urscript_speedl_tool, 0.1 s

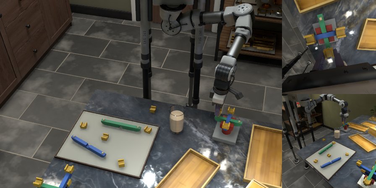R 304 1205 1187, -1 100 0, -38 0 -92, 30. Base. Camera 1358, -3 68 74, 100 4 0

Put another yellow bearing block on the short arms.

speedl(in_tool([-0.004, 0.002, 0.031, 0.00, 0.00, 0.00]), a=5)
rq_move(210)
set_base([0.000, 0.000, 0.00])
